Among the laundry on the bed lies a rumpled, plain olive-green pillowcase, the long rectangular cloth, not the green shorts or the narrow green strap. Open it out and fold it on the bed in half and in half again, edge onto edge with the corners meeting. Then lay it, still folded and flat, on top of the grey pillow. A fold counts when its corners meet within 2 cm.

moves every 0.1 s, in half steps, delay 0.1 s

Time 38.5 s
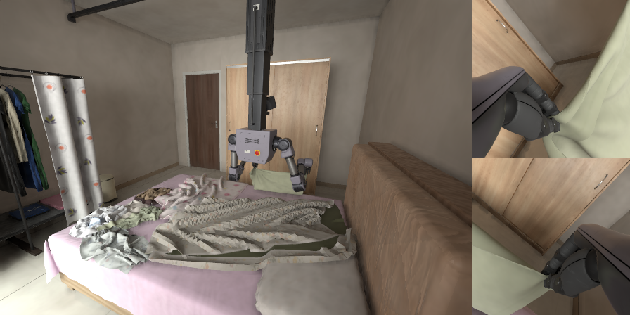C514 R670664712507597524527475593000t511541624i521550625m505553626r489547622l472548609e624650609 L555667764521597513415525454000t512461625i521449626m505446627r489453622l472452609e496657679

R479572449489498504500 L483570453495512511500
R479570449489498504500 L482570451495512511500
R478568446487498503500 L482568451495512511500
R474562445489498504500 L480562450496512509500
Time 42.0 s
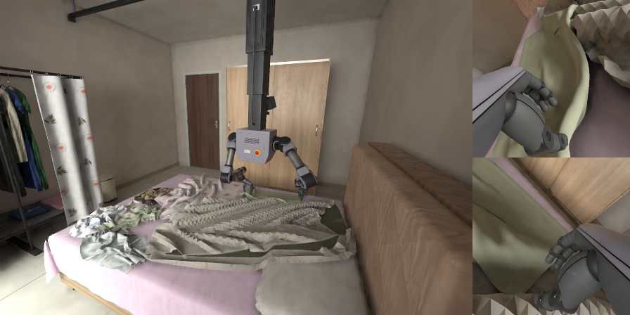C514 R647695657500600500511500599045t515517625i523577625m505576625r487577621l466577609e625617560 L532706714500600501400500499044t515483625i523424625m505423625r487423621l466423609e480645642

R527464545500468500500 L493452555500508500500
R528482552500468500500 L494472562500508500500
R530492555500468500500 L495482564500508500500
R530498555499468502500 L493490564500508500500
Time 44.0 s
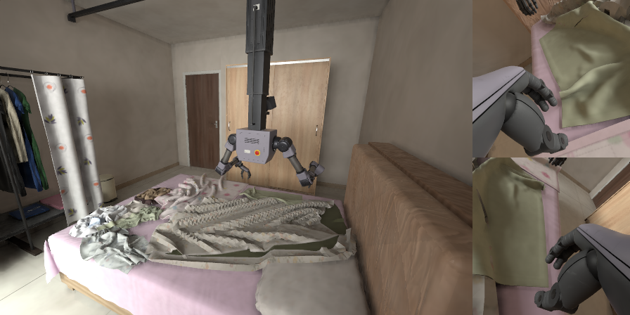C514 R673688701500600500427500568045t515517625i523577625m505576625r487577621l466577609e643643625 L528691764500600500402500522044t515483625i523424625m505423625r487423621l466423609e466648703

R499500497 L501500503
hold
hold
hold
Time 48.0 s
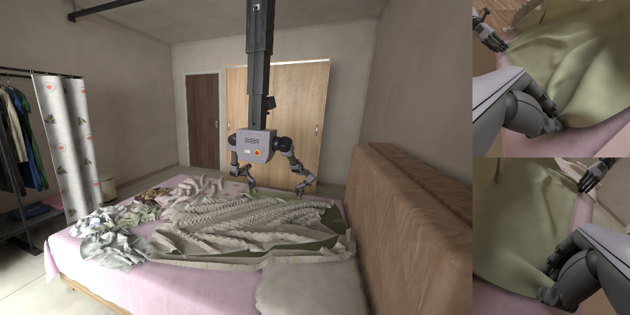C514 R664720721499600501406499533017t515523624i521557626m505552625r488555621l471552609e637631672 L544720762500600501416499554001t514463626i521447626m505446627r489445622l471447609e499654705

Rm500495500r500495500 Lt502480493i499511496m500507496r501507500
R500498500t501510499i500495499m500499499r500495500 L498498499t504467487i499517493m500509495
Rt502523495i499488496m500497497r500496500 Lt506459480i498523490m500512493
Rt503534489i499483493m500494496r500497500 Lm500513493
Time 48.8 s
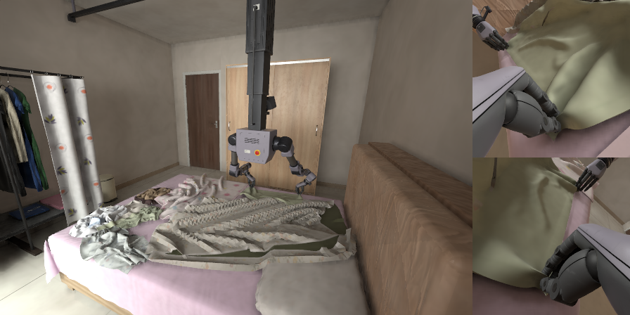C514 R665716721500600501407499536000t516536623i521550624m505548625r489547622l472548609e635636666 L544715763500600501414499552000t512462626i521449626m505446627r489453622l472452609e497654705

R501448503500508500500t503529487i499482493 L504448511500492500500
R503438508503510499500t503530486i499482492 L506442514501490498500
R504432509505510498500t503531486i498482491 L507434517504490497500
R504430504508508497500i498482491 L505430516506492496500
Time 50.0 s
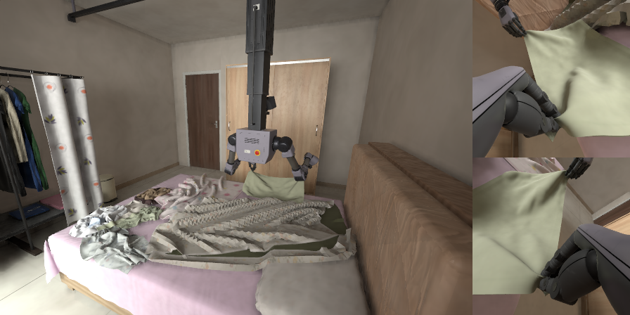C514 R668666727508598517415498553000t516535624i521549625m505548626r489547622l472548609e639641649 L548666775510598517407503536000t509460625i521451625m505446627r489453622l472452609e486650714

R507406513512508495500 L505406521508492493500
R508406511513508497500 L506402523510492494500
R506410510513506497500 L509408522511492492500
R506410510511506496500 L509412522509492491500
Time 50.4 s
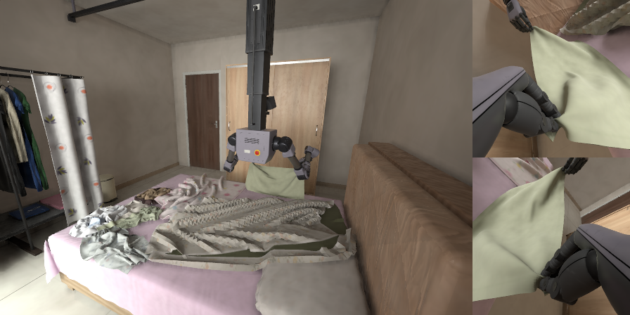C514 R670648730513596524418496557000t516535624i521549625m505548626r489547622l472548609e644639648 L549648779513596524405505531000t509460625i521451625m505446627r489453622l472452609e484646721

R504422509509506496500 L508422520508494493500
R504436509508506497500 L506438514507494495500
R504458504505504498500 L504460509
R504480502 L503480504
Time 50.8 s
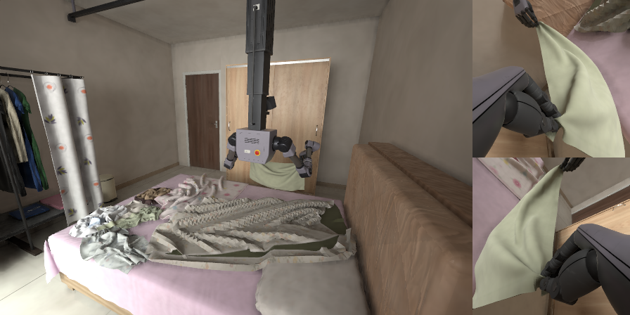C514 R671633732516594530420495560000t516535624i521549625m505548626r489547622l472548609e649634650 L551632783517594530404508527000t509460625i521451625m505446627r489453622l472452609e484642729

hold
hold
hold
hold
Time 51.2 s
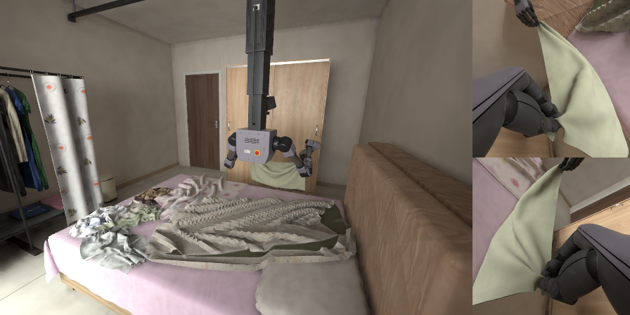C514 R671631732517594530420495560000t516535624i521549625m505548626r489547622l472548609e649633651 L551631783517594530404508527000t509460625i521451625m505445627r489453622l472452609e485641731

hold
L501502498
hold
L501500498
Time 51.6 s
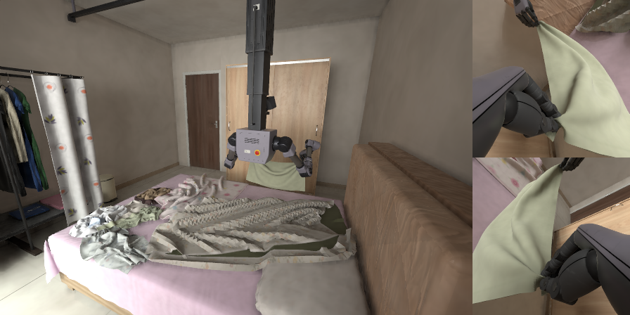C514 R671631732517594530420495560000t516535624i521549625m505548626r489547622l472548609e649633650 L551631783517594530404508527000t509460625i521451625m505445627r489453622l472452609e485641730

hold
hold
hold
hold
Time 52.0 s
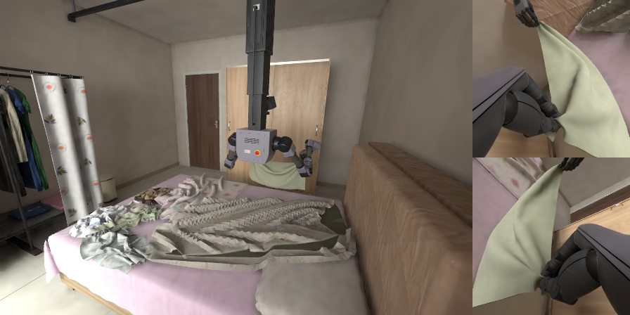C514 R671631732517594530420495560000t516535624i521549625m505548626r489547622l472548609e649633650 L551631783517594530404508527000t509460625i521451625m505445627r489453622l472452609e485641730

hold
hold
hold
hold
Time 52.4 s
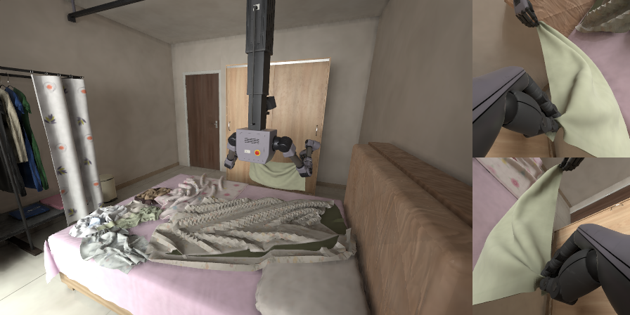C514 R671631732517594530420495560000t516535624i521549625m505548626r489547622l472548609e649633650 L551631783517594530404508527000t509460625i521451625m505445627r489453622l472452609e485641730

hold
hold
hold
hold
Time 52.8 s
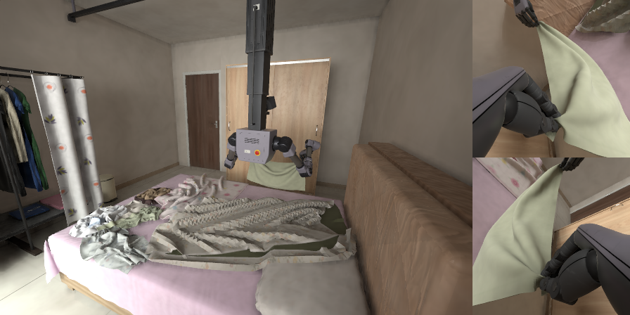C514 R671631732517594530420495560000t516535624i521549625m505548626r489547622l472548609e649633650 L551631783517594530404508527000t509460625i521451625m505445627r489453622l472452609e485641730

hold
hold
hold
hold
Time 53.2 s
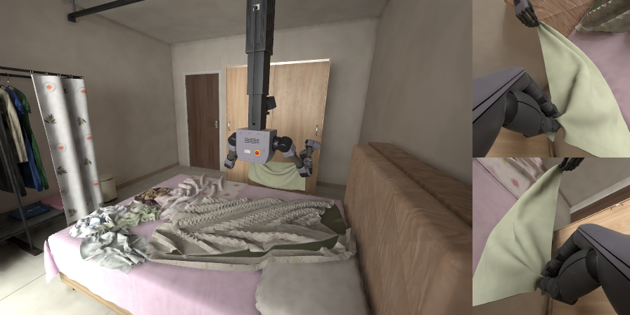C514 R671631732517594530420495560000t516535624i521549625m505548626r489547622l472548609e649633650 L551631783517594530404508527000t509460625i521451625m505445627r489453622l472452609e485641730

hold
hold
hold
hold
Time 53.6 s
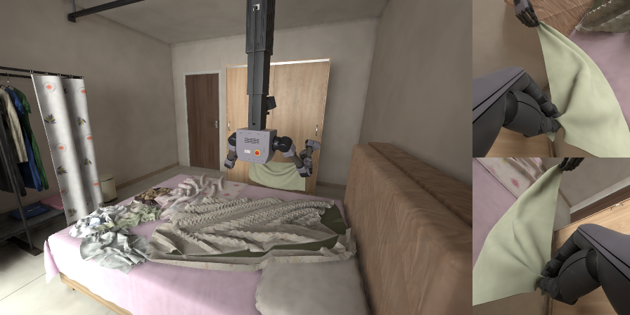C514 R671631732517594530420495560000t516535624i521549625m505548626r489547622l472548609e649633650 L551631783517594530404508527000t509460625i521451625m505445627r489453622l472452609e485641730

hold
hold
hold
hold
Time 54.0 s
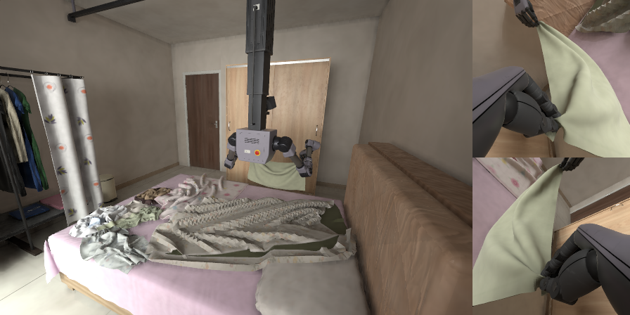C514 R671631732517594530420495560000t516535624i521549625m505548626r489547622l472548609e649633650 L551631783517594530404508527000t509460625i521451625m505445627r489453622l472452609e485641730

hold
hold
hold
hold
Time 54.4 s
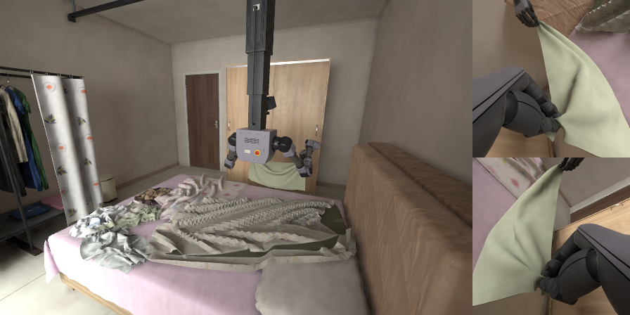C514 R671631732517594530420495560000t516535624i521549625m505548626r489547622l472548609e649633650 L551631783517594530404508527000t509460625i521451625m505445627r489453622l472452609e485641730

hold
hold
hold
hold
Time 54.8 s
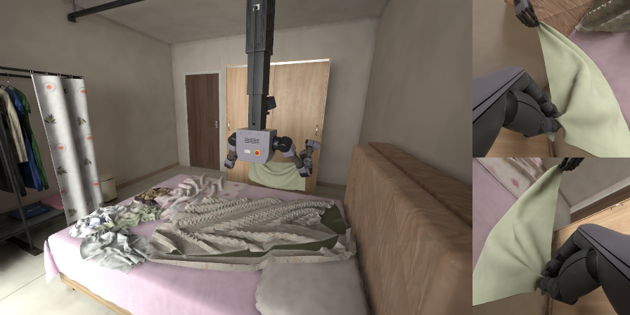C514 R671631732517594530420495560000t516535624i521549625m505548626r489547622l472548609e649633650 L551631783517594530404508527000t509460625i521451625m505445627r489453622l472452609e485641730

hold
hold
hold
hold
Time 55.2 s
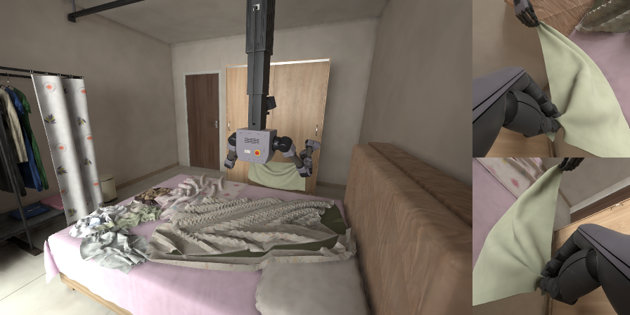C514 R671631732517594530420495560000t516535624i521549625m505548626r489547622l472548609e649633650 L551631783517594530404508527000t509460625i521451625m505445627r489453622l472452609e485641730

hold
hold
R502522501497500501500 L498524499499500502500
R504546502495498502500 L498550499496500503500
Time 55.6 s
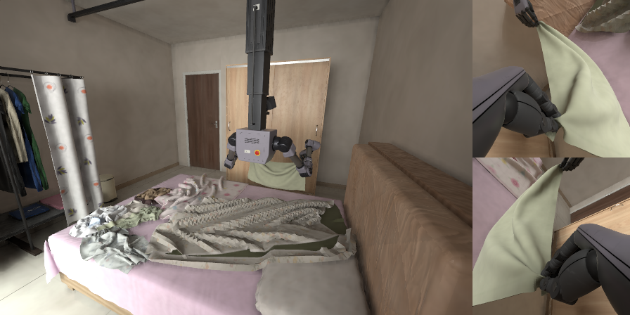C514 R671632732517594530420495560000t516535624i521549625m505548626r489547622l472548609e649633650 L551631783517594530404508527000t509460625i521451625m505445627r489453622l472452609e485641730

R503564499494496504500 L497566496495500502500
R501572498494496504500 L497570496494500504500
R498576490492498503500 L494572490494500504500
R496578480492498503500 L490572479494500504500
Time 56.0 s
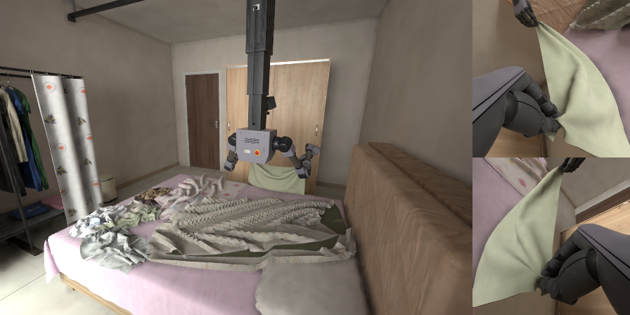C514 R671646732514596526419496559000t516535624i521549625m505548626r489547622l472548609e646636650 L550646782514596526404507527000t509460625i521451625m505445627r489453622l472452609e485645724

R491574469492498503500 L485572468494500504500
R487566460492498503500 L484570461493500505500
R483562453492498503500 L484568456493500505500
R479558452494498504500 L483564453494500504500
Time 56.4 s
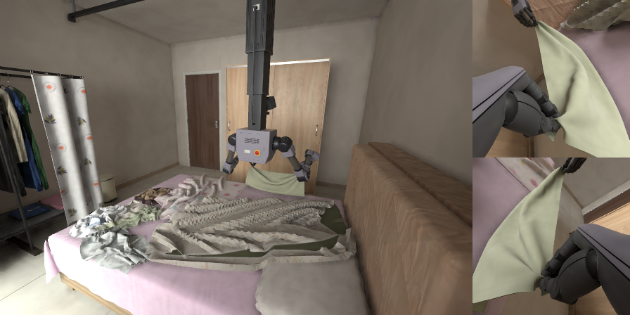C514 R669662724511597520418497557000t516535624i521549625m505548626r489547622l472548609e642641644 L547661775511597521404506526000t509460625i521451625m505445627r489453622l472452609e482649714

R478560451494498504500 L479562452494500504500
R478560451494498504500 L476560454494498504500
R479560454494498504500 L475560456494500504500
R480560454492498503500 L478562455493500505500
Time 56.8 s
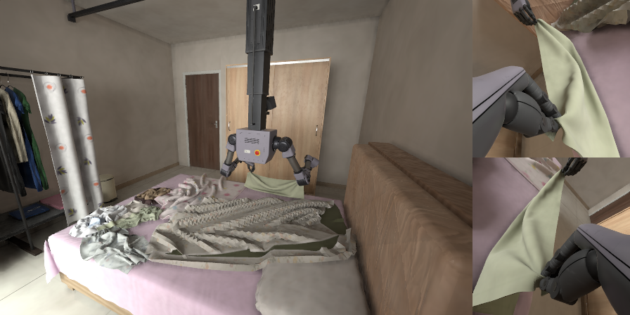C514 R664674714508598516417498556000t516535624i521549625m505548626r489547622l472548609e639645632 L542675765509598516403504525000t509460625i521451625m505445627r489453622l472452609e477652702

R480560454492496503500 L480560454493500505500
R480558454494496504500 L481558453494500504500
R479552449494498504500 L480554450494500504500
R476546445494500504500 L478552446494500504500
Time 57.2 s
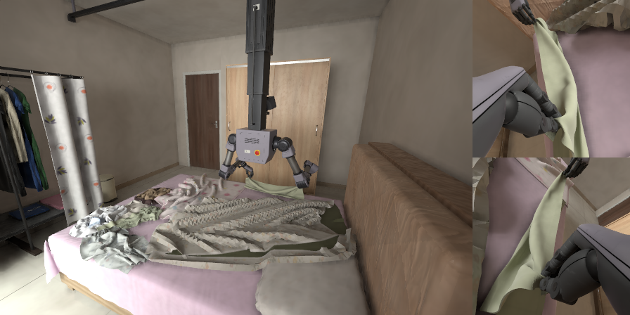C514 R660687704506599511416499555000t516535624i521549625m505548626r489547622l472548609e635647623 L538688755506599511403503526000t509460625i521451625m505445627r489453622l472452609e474653691

R475538443494500504500 L478550442494500504500
R475530443495500502500 L479544440495500502500
R476522441496498503500 L478540442496500503500
R475520443496500503500 L478536442496500503500
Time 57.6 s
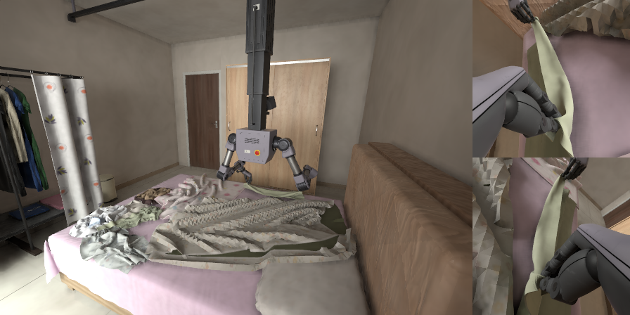C514 R654695691504600507416500555000t516535624i521549625m505548626r489547622l472548609e632647611 L533698742504600507403502525000t509460625i521451625m505445627r489453622l472452609e471652679

R475518443496500503500 L478532442495500502500
R475518443496500503500 L475530443496500503500
R475518443496500504500 L473532442496500503500
R477518444 L474534440496500503500
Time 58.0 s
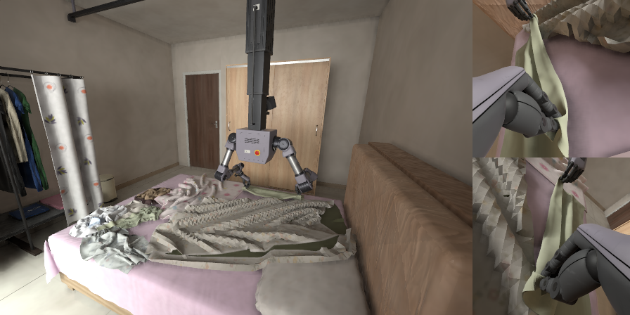C514 R649699679502600504416499554000t516535624i521549625m505548626r489547622l472548609e632643598 L528705729502600504403501525000t509460625i521451625m505445627r489453622l472452609e467650667

R479516445496500503500 L474534440496500503500
R480516445495500502500 L477532444496500503500
R482516451 L479528452496500503500
R486512462496500503500 L485522463497500501500
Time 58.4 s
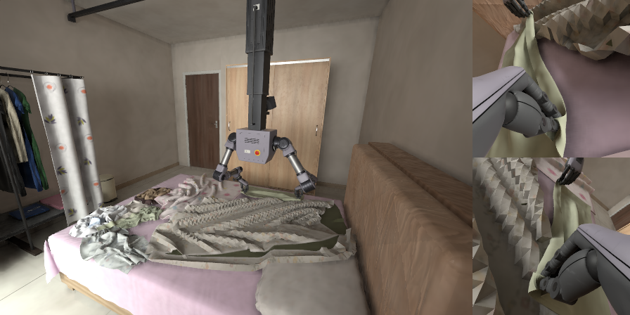C514 R644702667500600501416500554000t516535624i521549625m505548626r489547622l472548609e632638586 L522712717500600502403500525000t509459625i521451625m505445627r489453622l472452609e465646657

R492506480 L492512480
hold
hold
hold
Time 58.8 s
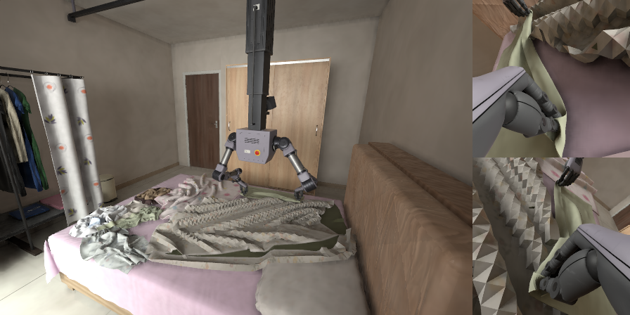C514 R643704663499600500416499555000t516535624i521549625m505548626r489547622l472548609e632635582 L521714713500600501403500525000t509459625i521452625m505445627r489453622l472452609e464644653

hold
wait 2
R500500500
hold
hold
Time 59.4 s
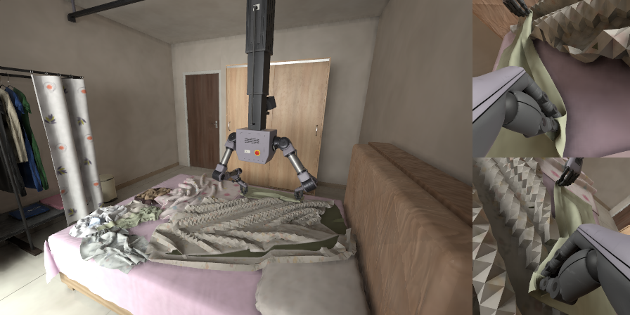C514 R643704663499600500416499554000t516535624i521549625m505548626r489547622l472548609e632635582 L521714713500600501403500525000t509459625i521452625m505445627r489453622l472452609e464644653

R501498503 L501496503
R505490516501498498500 L505482516500502500500
R512478530501496498500 L510466534500504500500
R517470542500496500500 L513454549500504500500
R518464549500496500500 L514446556497504501500
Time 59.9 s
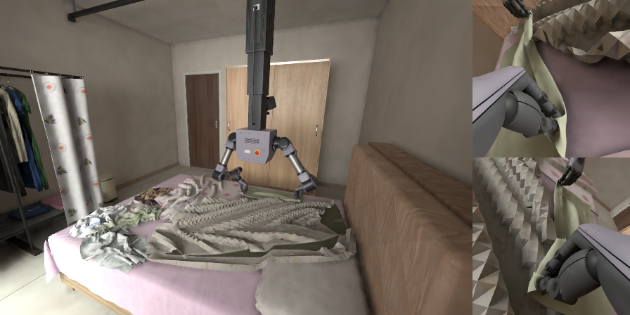C514 R644700667500600500415500553000t516535624i521549625m505548626r489547622l472548609e633637587 L522709718500600501404500527000t509459625i521452625m505445627r489453622l472452609e463646659

R516462548500494500500 L514444556497506501500
R515462550500494500500 L513444555500506500500
R517460551502496496500 L513444554503506499500
R516458553504496496500 L516444553504504496500
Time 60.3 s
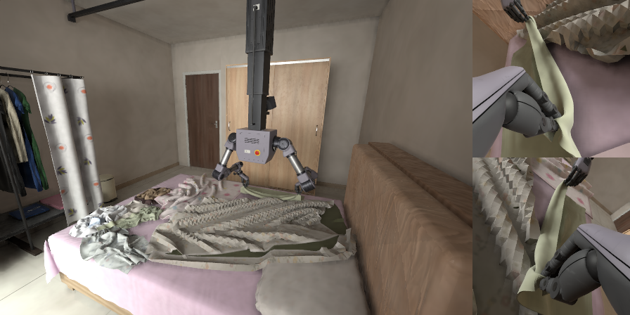C514 R648693676500600501413500550000t516535624i521549625m505548626r489547622l472548609e635640595 L525699728500600500405500530000t509459625i521452625m505445627r489453622l472452609e462648670

R516456553507494495500 L516442553507504495500
R516458553509494496500 L516444553507504495500
R520468559509494496500 L519456561507506495500
R525486566506494496500 L521474569506506496500
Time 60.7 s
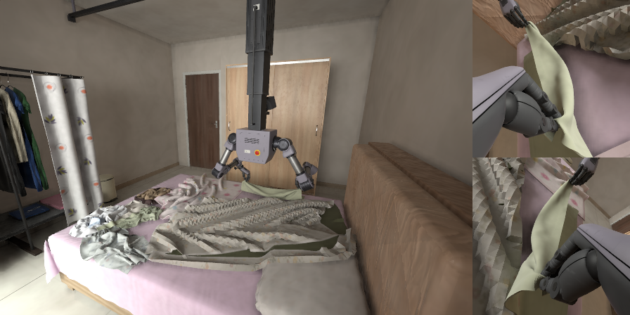C514 R651684688503600505412500547000t516535624i521549625m505548626r489547622l472548609e637643605 L528687740503600505406501533000t509459625i521452625m505445627r489453622l472452609e459648683

R526512569 L523504570505504498500
R526534564501496498500 L524532563502504501500
R523546556498496499500 L523548556
R521548551498496499500 L523552552499502502500
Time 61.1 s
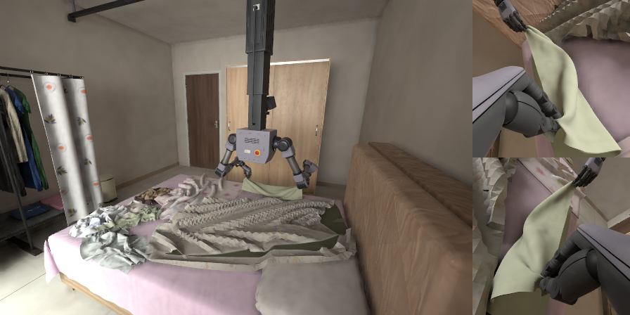C514 R657686702504600509410500544000t516535624i521549625m505548626r489547622l472548609e634648624 L533687754504600508407501537000t509459625i521452625m505445627r489453622l472452609e468651694

R521548548498496499500 L521552548500502500500
R518550545498496499500 L518552545500502500500
R515552537498498499500 L516550539497502501500
R514552530496498500500 L513548531496500504500
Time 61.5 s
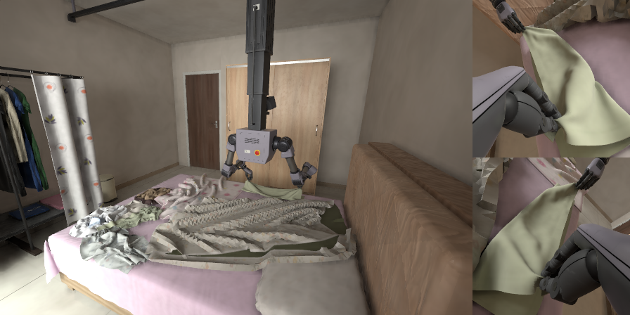C514 R661697712504600507409500541000t516535624i521549625m505548626r489547622l472548609e631647642 L538698765504600506408501539000t509459625i521452625m505445627r489453622l472452609e481653701

R511548523495498502500 L509544522496500504500
R507548517494498504500 L505544516494500504500
R504544513492498503500 L502540514494500504500
R501538512 L503536513496500504500
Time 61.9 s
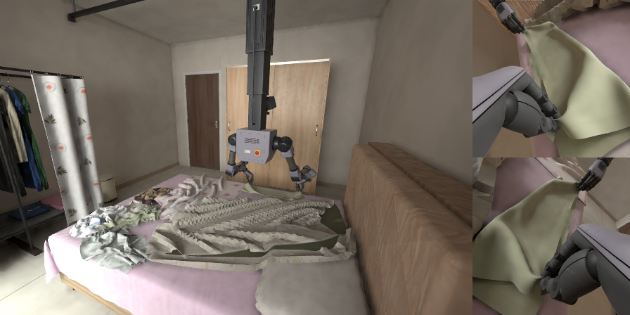C514 R663708718501600503408500539000t516535624i521549625m505548626r489547622l472548609e632644654 L540708770502600502408501539000t509459625i521452625m505445628r489453622l472452609e489653707

R501520507497500501500 L504520506
hold
R501500498
R499502497 L498500499
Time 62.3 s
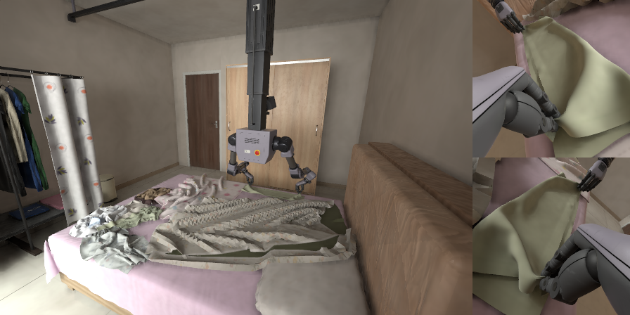C514 R664713719500600500408500539000t516535624i521549625m505548626r489547622l472548609e633641660 L540713772500600500408500539000t509459625i521452625m505445628r489453622l472452609e493652710

hold
hold
hold
hold
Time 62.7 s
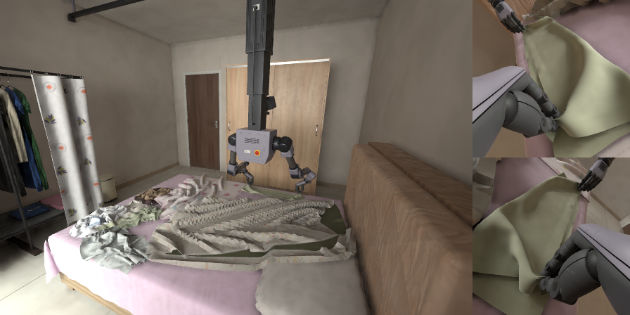C514 R664713719500600500408500539000t516535624i521549625m505548626r489547622l472548609e633641660 L540713772500600500408500539000t509459625i521452625m505445628r489453622l472452609e493652710

R496488498495500488500
R490476497491500478500
R483470498489500472500
R484470496487500471500
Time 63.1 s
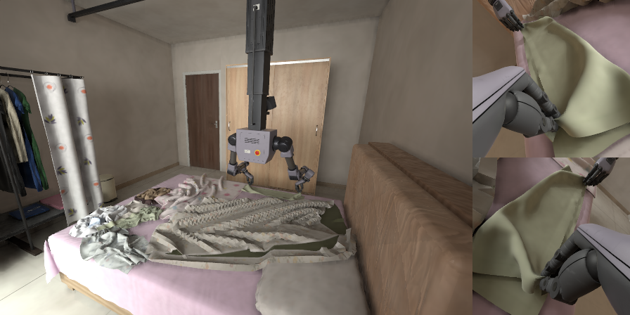C514 R663710718511599496408511539000t516535624i521549625m505548626r489547622l472548609e629644658 L540713772500600500408500539000t509459625i521452625m505445628r489453622l472452609e493652710

R486468497487500471500
R488470496489500472500
R488468496487500471500
R486468497487500473500
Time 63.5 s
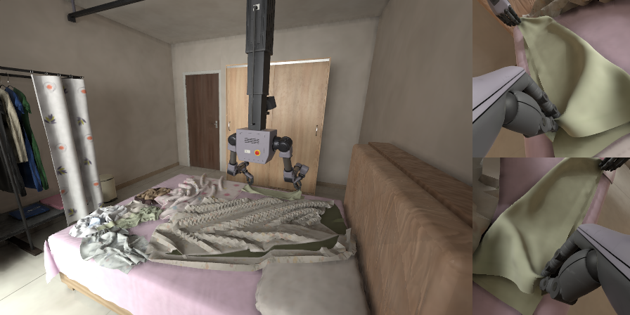C514 R661703717531594488413533537000t516535624i521549625m505548626r489547622l472548609e618648657 L540713772500600500408500539000t509459625i521452625m505445628r489453622l472452609e493652710

R487468500487500473500
R489472499488500474500
R494480499493500483500t504531485
hold
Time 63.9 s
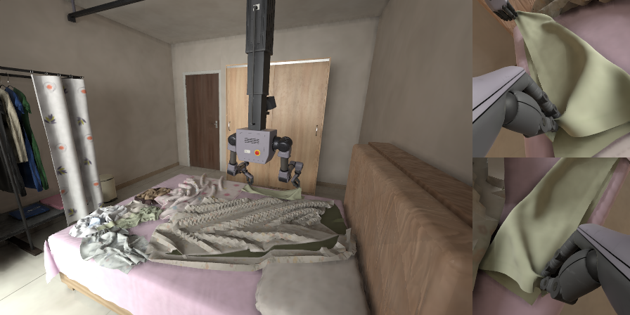C514 R659696716548586481421552534000t515536623i521549625m505548626r489547622l472548609e608649660 L540713772500600500408500539000t509459625i521452625m505445628r489453622l472452609e493652710

hold
hold
hold
hold
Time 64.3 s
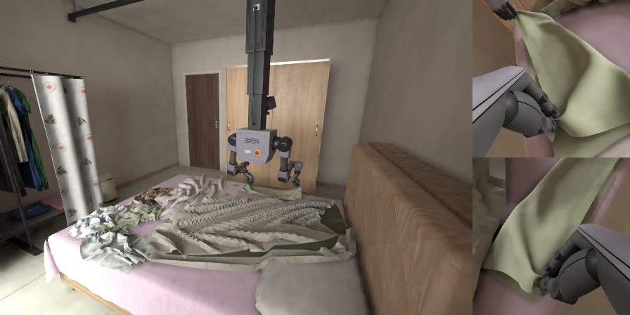C514 R659695716549585480422553533000t515536623i521549625m505548626r489547622l472548609e606649661 L540713771500600500408500539000t509459625i521452625m505445628r489453622l472452609e493652710

hold
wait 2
R506518505499500502500 L502500505502500505500
R511536510 L504502509504498509500
R516544513501500503500 L507502513505498512500
